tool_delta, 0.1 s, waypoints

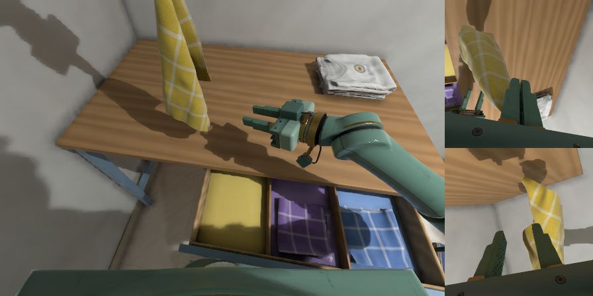R 74 323 302, -76 33 56, -59 0 -81, 36. L -114 85 381, 23 90 37, 29 -42 86, 2. Base. Head 0 57. Camera 1275, 0 84 54, 100 0 0

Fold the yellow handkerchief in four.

R500500500499501499500 L502499501500500520498 B500500500
